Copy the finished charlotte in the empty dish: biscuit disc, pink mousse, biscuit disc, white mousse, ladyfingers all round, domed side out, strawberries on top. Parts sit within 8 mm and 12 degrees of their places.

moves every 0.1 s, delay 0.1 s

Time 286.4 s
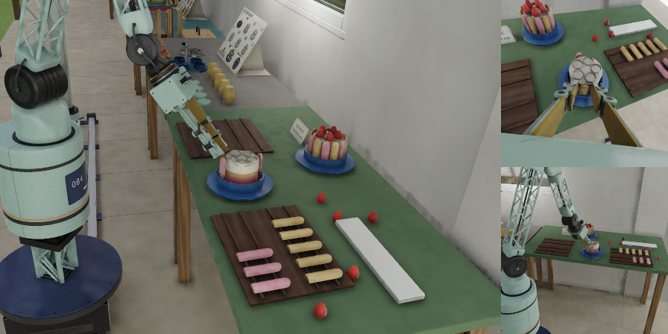C528 R489650570562578488483499402038e391477599

R500482499
R500486500
R501491501
hold
R501498500500500500505
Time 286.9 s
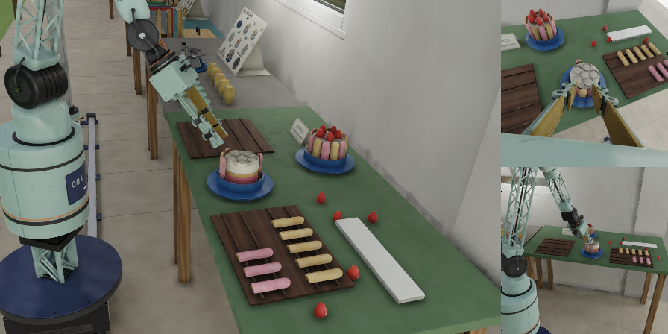C528 R489642570561578488483499402040e382474604

hold
R500500500
R500501500500500500497
hold
hold
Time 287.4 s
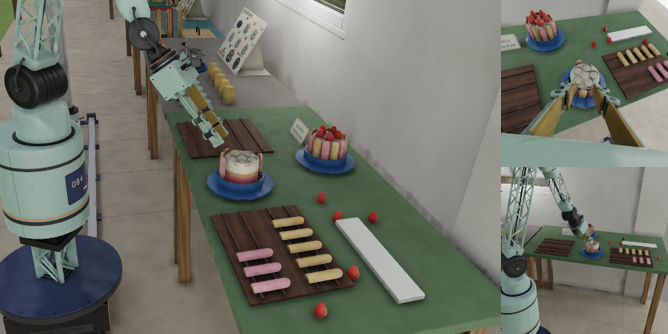C528 R489642570561578488483499402045e381474604

hold
B501498500
B505491500
B510482500
R500500499500500500500 B516472500
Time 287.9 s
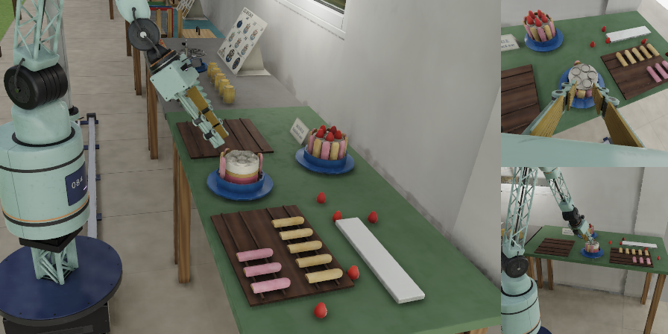C528 R490642568561578488482498402042e382474602

B521464500
B525456500
B528450500
B530447500
B531445500
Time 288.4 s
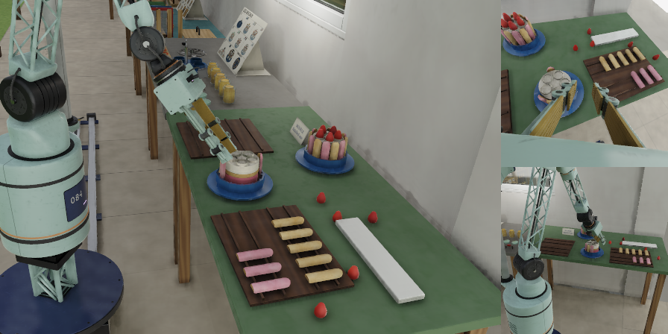C528 R497641542561578488482498402042e388474579

B532443500
B533443500
B531446500
B528450500
B525455499
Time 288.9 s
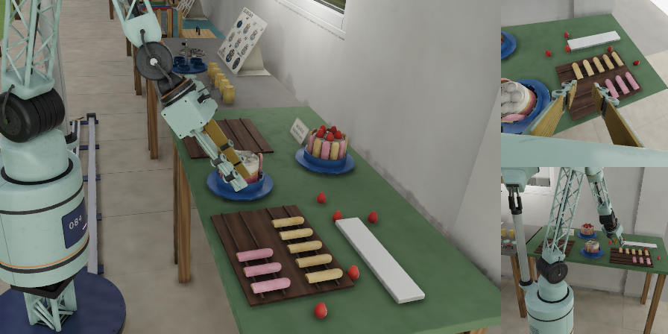C528 R506642508561578488483499402042e398474545

B522462499
B518470500
B512478501
B507487500
hold
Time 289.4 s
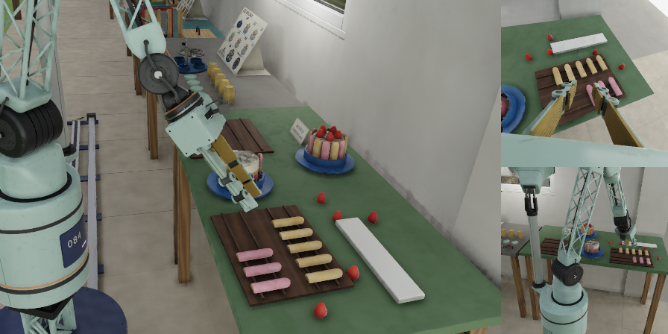C528 R512642489561578488483499402042e404474523

hold
hold
hold
hold
R500500500499500501500
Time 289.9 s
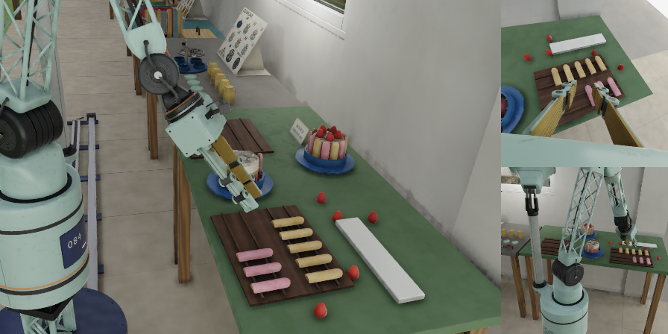C528 R512642489561578488482499402042e404474522

R501500500498499502500
R502500499497498504500
R502501498496498506500
R502501499495497508500
R503501499494496510500
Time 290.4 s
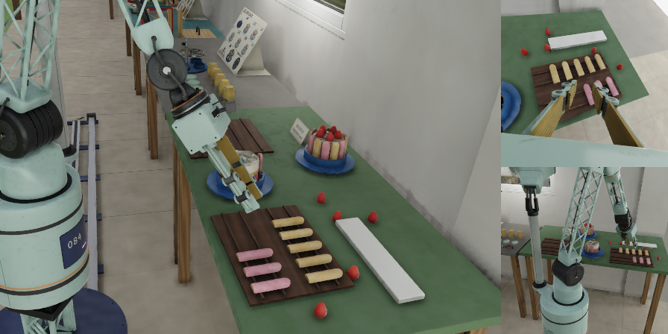C528 R513642488556582485486492401042e405474523

R504502498493496512500
R505502498493496512500
R505501497494496512500
R505501497494496513500
R505504498494497513500
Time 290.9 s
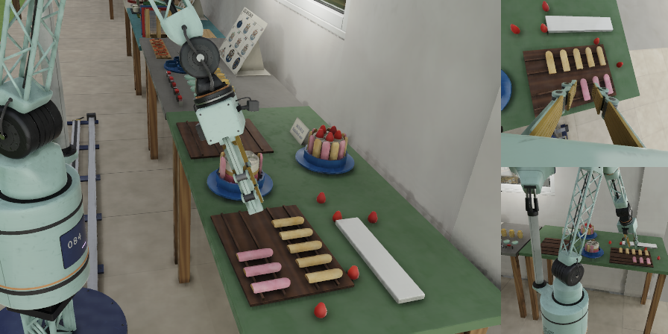C528 R515643487538590479497479402042e410475526

R505504497494497513500
R506504496495497513500
R506506497496497513500
R506507497496498513500
R506507497496498513500
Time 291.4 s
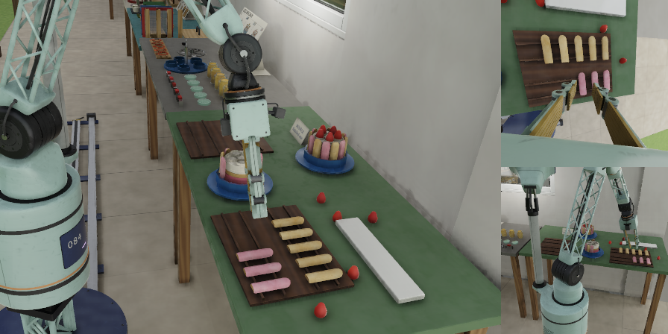C528 R517646486516595473510471405042e422479526

R507508498496498513500
R506507498496498514500
R505508498497498514500
R505508498498498514500
R504508498498499514500
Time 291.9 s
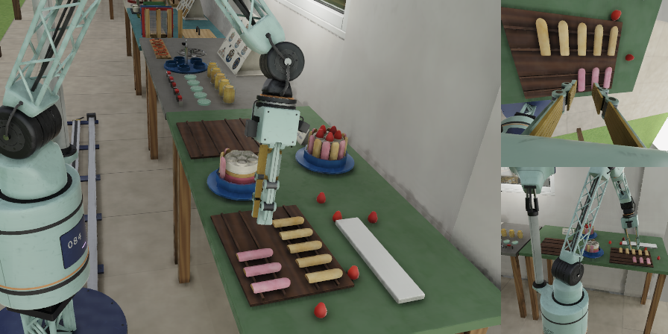C528 R520650485493595468522470407042e440487526

R505507498498499514500
R505508497498499514500
R505509498499500515500
R505510498499500515500
R504510497499500514500
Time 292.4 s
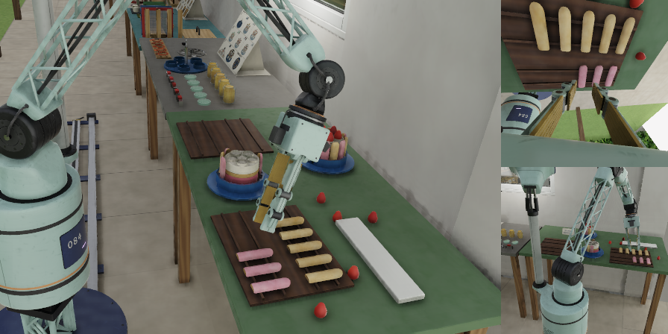C528 R523655484468589467530477408042e459499525

R504509497500500514500
R504509498500501515500
R504510499500501514500
R503510499501501514500
R502508498501501513500
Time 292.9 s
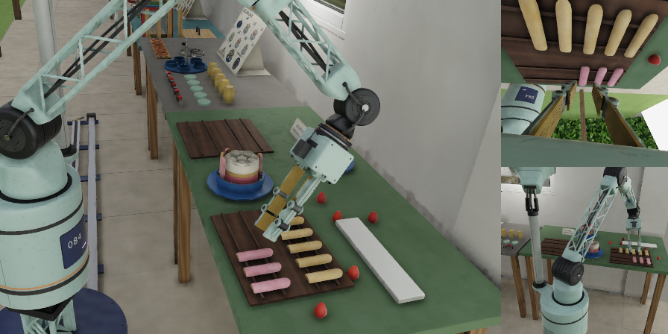C528 R525659483446578469535487407042e478516523

R503508497501501512500
R502506498501501510500
R502507499501502509500
R501507499501502509500
R501509498501501508500
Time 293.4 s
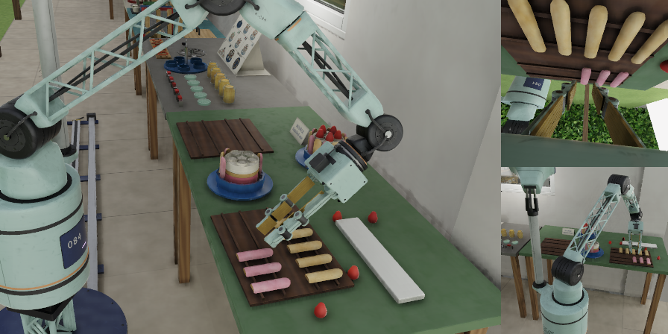C528 R526663482431567473534496406042e491531520

R501512498501501505500
R501514499501500503500
R500514500500500502500
R500511501
R500507500
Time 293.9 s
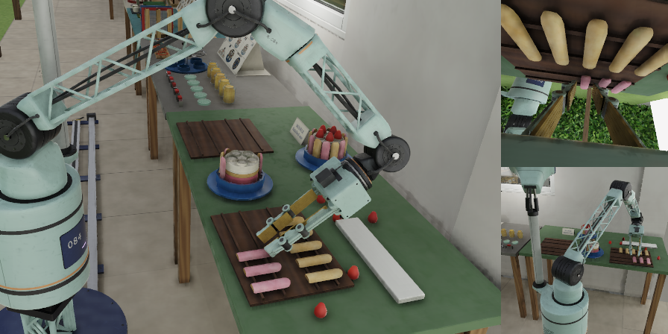C528 R526669482425562475533500405042e498542518

R500505499
hold
hold
hold
hold
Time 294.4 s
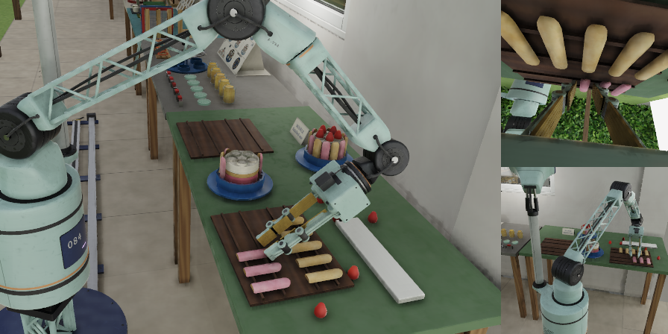C528 R526671482426562474533500406042e499543517

R499502500
R498504499
R498504499
R499502499
hold
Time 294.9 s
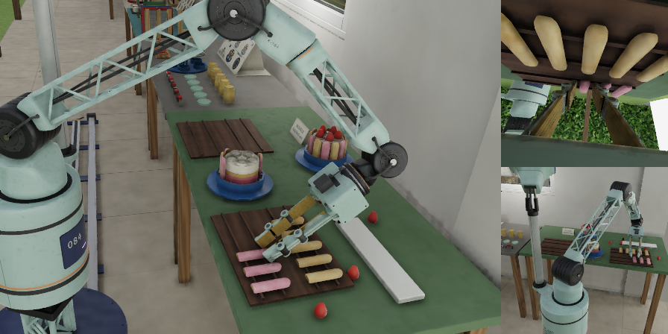C528 R525672481426562474533500406042e499543517

R500500500500500500480
hold
hold
hold
hold
hold
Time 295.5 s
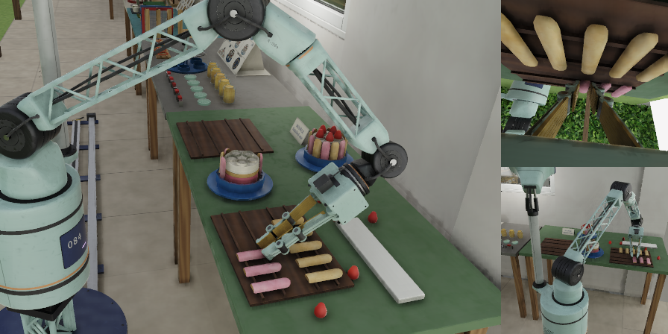C528 R525672481426562474533500406025e499543517

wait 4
R501496499
R501492499
R501485501
R501480503498501499500
R502478507495503496500
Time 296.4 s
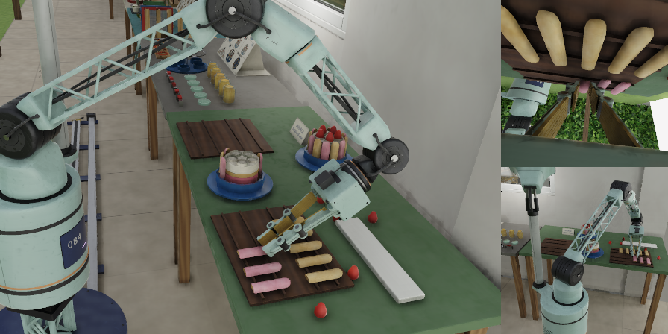C528 R526669481426562474533500406025e498541517

R504477512492504494500
R506477518489505492500
R508478521488506491500
R507479523488506491500
R507479525489506491500
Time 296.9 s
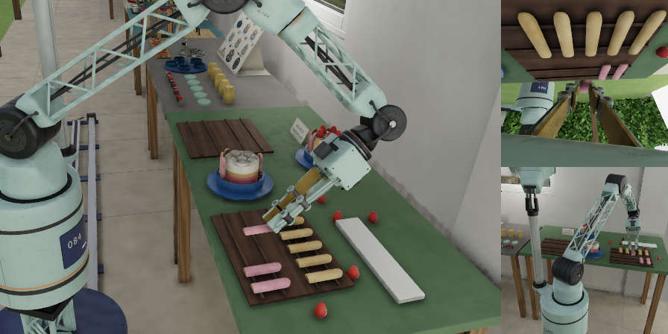C528 R529656489432567469524480405025e491530525

R507480527489507490500
R506481529489507489500
R506481530490507489500
R506481532490507489500
R505483534490507489500
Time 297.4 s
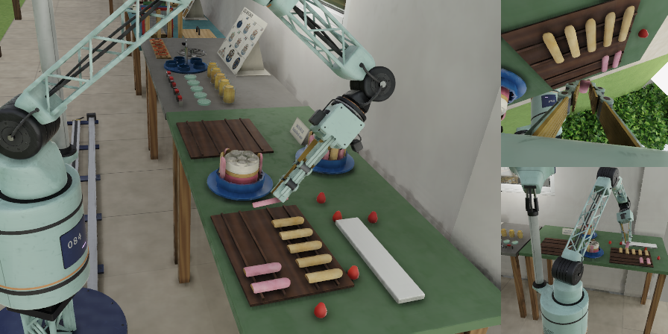C528 R533645504442571461506456410025e483519538

R503484536491507489500
R503486537491507488500
R502487537492507488500
R502488538492507488500
R501487538493507487500
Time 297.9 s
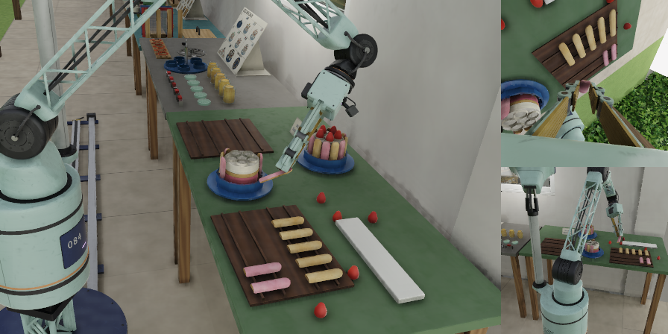C528 R535637523453575454483441421025e474511551

R501489538493507487500
R500490539494508487500
R499493541495508487500
R496493542495508487500
R495494542495508487500
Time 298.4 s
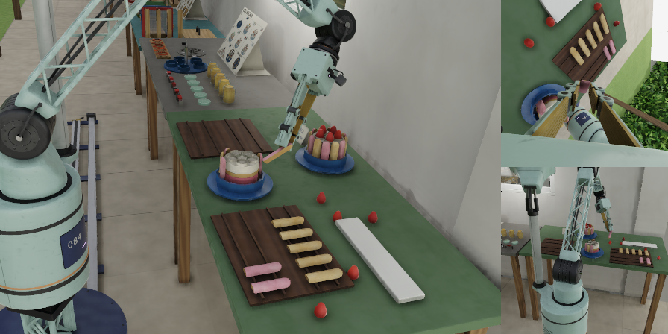C528 R536631544466578448457438435025e464504564

R494496541496509487500
R494496541497509487500
R493497540497509487500
R491498537498510487500
R490500534498510487500
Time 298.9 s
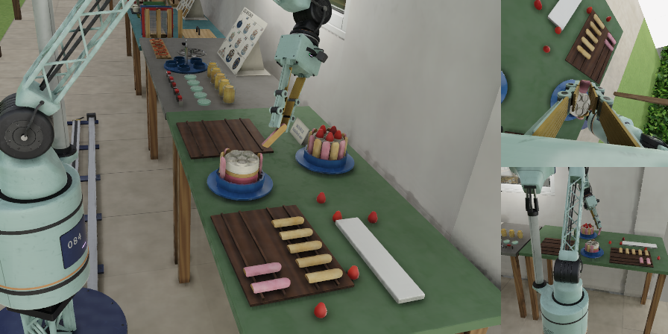C528 R533628567478580444432446450025e455500577

R490502531498511487500
R490505529498511488500
R489507526499511489500
R488508523499512488500
R487509519499512488500
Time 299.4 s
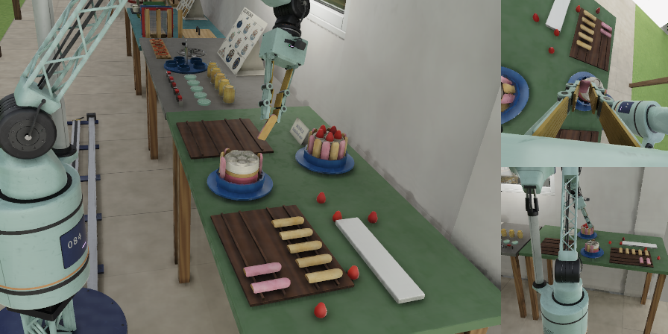C528 R527629584486581443413463468025e448499585

R487510516499512489500
R487511512498512490500
R486512508498512492500
R487513504498512492500
R489514501499512493500
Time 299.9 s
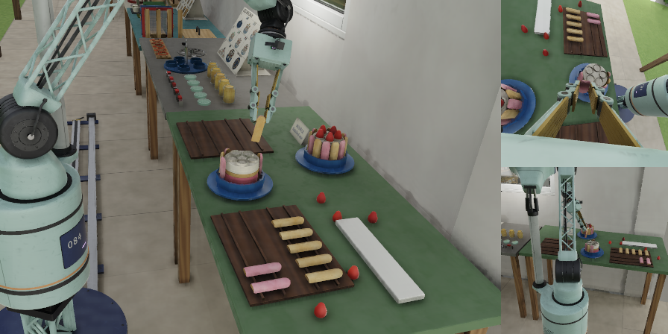C528 R519635592491580441402482491025e444498591

R490513497499510494500
R490512495498509495500
R490512494498508495500
R492512494498507496500
R493512492499506497500
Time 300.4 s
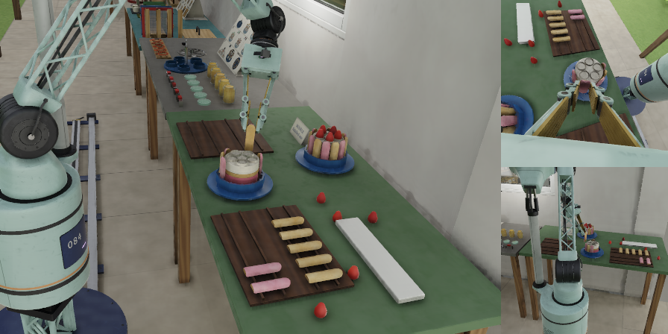C528 R513642590489579440401495511025e445499593

R495513491500504498500
R496512492
R498511493500501500500
R500507495
R501504498
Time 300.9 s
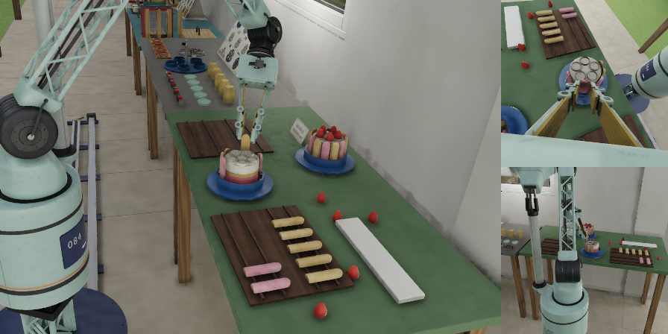C528 R511649586488579440402498518025e447501593

hold
hold
hold
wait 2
R500500499
hold
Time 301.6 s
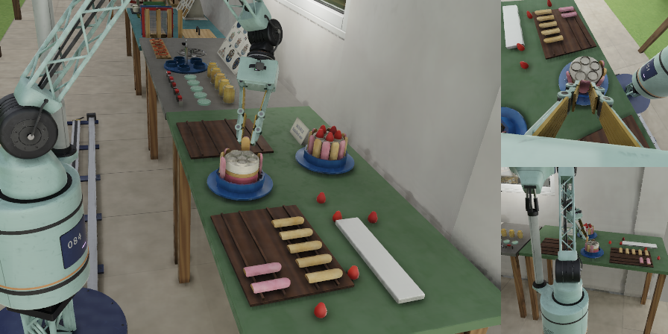C528 R511650585488579440402498518025e448501593

R500499499
R500499499
R500501499
R500503500
R500504500
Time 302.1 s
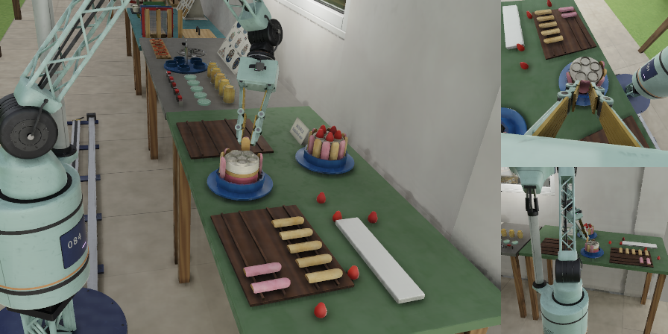C528 R511650585488579440402498518025e448501592

R500505500
R500506500
R499506500
R499505500
R500504500
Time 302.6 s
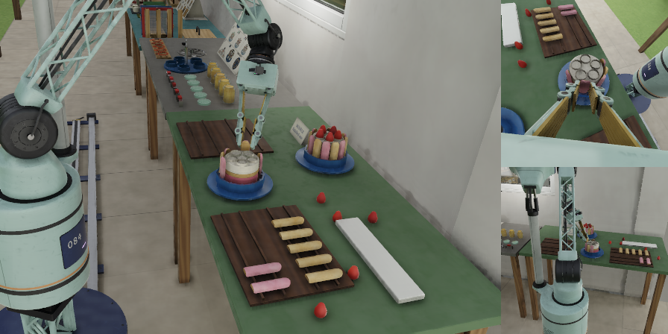C528 R511653585488579440402498518025e449502593

R500505500
R500506500
R500505500
R500504500
R500504500
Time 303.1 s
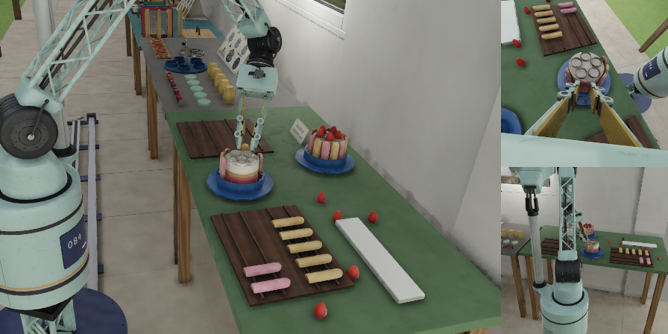C528 R511656585488579440402498518025e451504594

R501503500
hold
hold
hold
R500500499500500500515
R500500500500500500509
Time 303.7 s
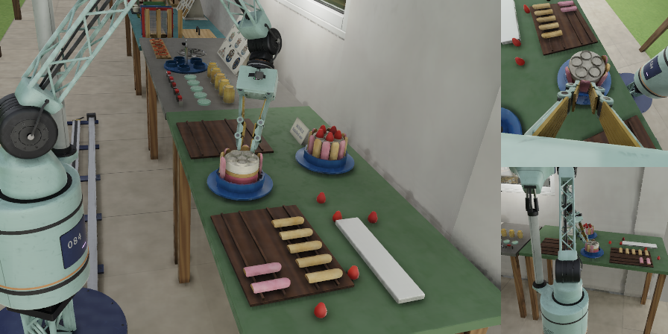C528 R511657585488579440402498518025e451504594

R500500500
hold
hold
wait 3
R501496502
R501492505
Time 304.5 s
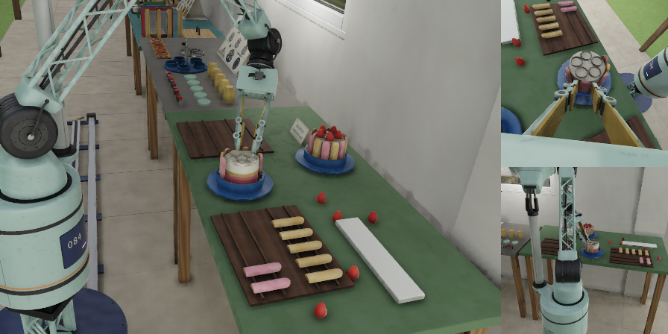C528 R511657585488579440402498518034e451504594

R502485509500499500500
R503480511500498501500
R504480507500495505500
R506484502501491508505
R507489497501489510500
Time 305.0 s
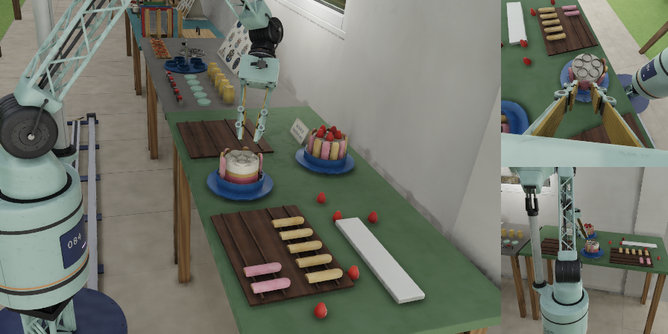C528 R512648589488579440401495514035e448502594

R507491494501488511500
R508494490501488512500
R508494486501489512500
R508494484502489513500
R507494481502489513500
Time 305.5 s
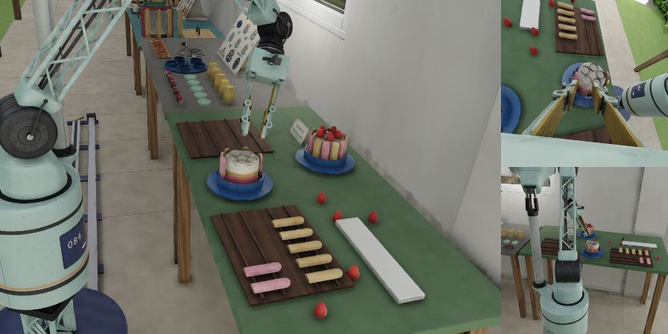C528 R517643585485578440404474491039e450502591

R507495477502490512503
R507495475501491513500
R508496473502491513500
R508498472503491513497
R506498469503491513500
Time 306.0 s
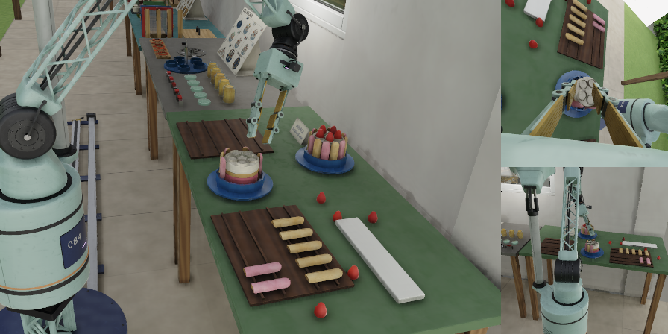C528 R521641572476577440417452472042e455503583

R507498469503491513500
R508498467503492514500
R508500465504492514500
R507502463505492513500
R506501462505493513500
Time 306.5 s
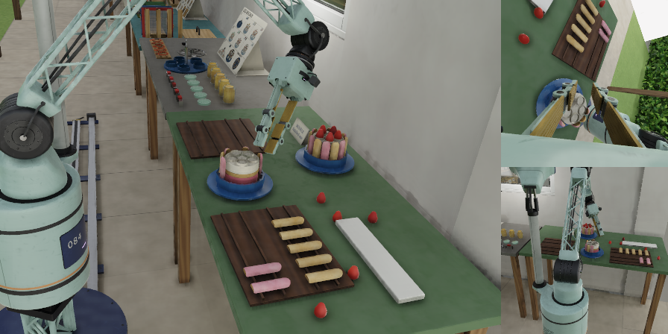C528 R525641554466574443438436454040e463505573

R507502460505493513505
R507504460506493513500
R506503461507493513500
R506504462507493512500
R506506461507494512497
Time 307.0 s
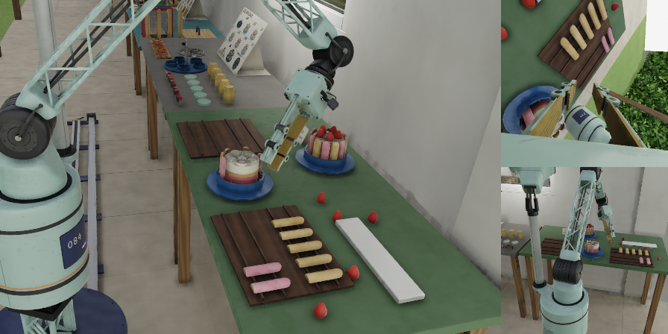C528 R528642533454572448462431438045e472510560

R506509460508494512500
R506511459509493511500
R504510459509493511500
R504510460509493511500
R503510462510493510500
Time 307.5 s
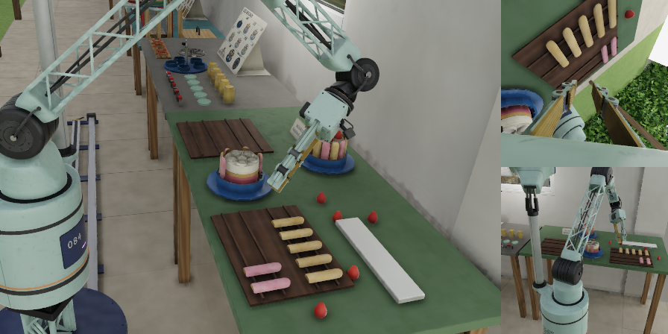C528 R531647511444570456485439422042e482518545

R502509464510493509500
R501510465510493509500
R501511467510493509500
R501511469510493509500
R502510472510493508500
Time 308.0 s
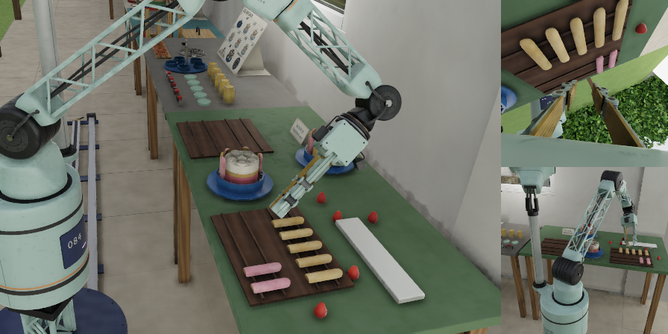C528 R532652491435567464506456410042e489527530

R501509474510494507500
R499509477509494506500
R499511480508494506500
R499510484508494505500
R499509485508495505500
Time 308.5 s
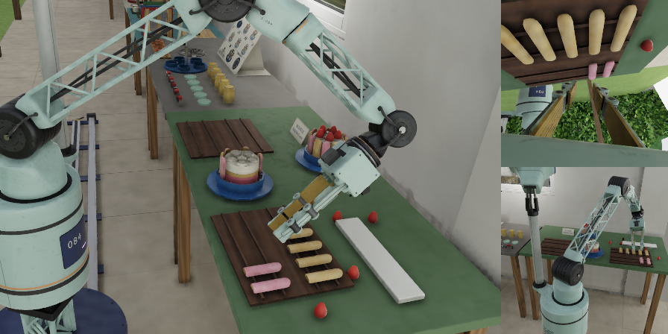C528 R531658478430565470520477405042e494535519

R499507487507496504500
R500509489507496504500
R498508491506496504500
R498509492505496503500
R499510493504497503500
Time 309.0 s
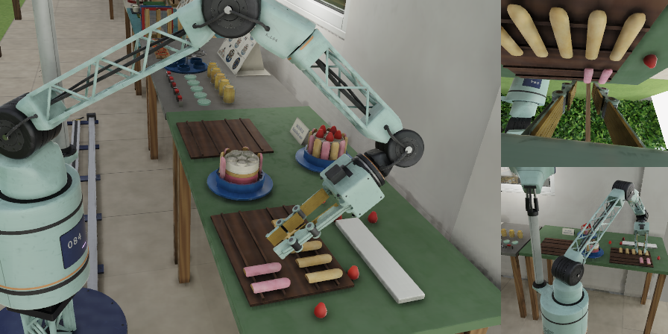C528 R531662471427563474529494405042e497541513

R500511494504498502500
R500511497
R498510499501499500500
R499509500
R500507500
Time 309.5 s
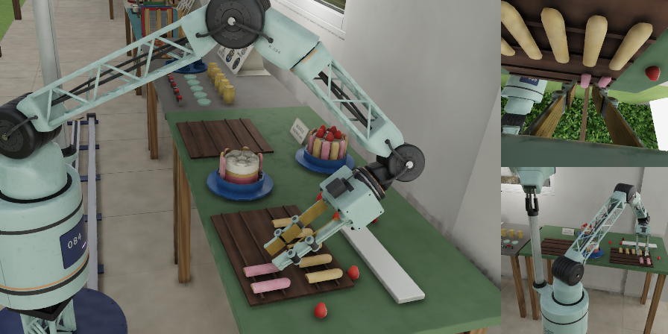C528 R530668469426562475532501405042e500546510

R500505500
R500503500500500500500
R500501500
hold
hold
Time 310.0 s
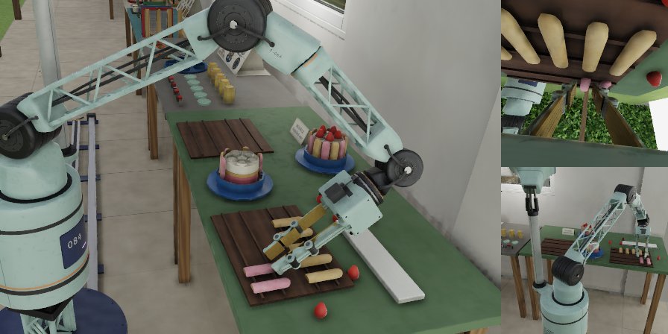C528 R530671469426562475533501406042e500547510

R501503500
R501505500
R500505499
R500503499
hold
hold
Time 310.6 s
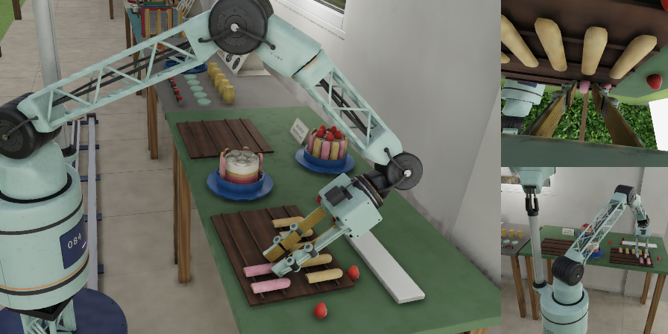C528 R530673469426562475533501405042e501549510

R499500500500500500481
hold
R500500500
hold
hold
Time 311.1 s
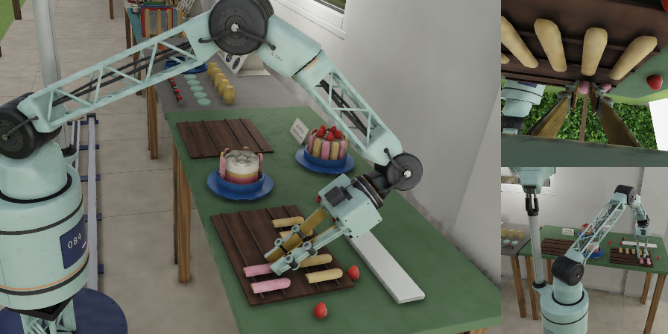C528 R530673469426562475533501405025e501549510

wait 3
R500497500
R500492499
R500485500501499500500
R500480503503499500500
R500481507507497500500
R500486510510495500500
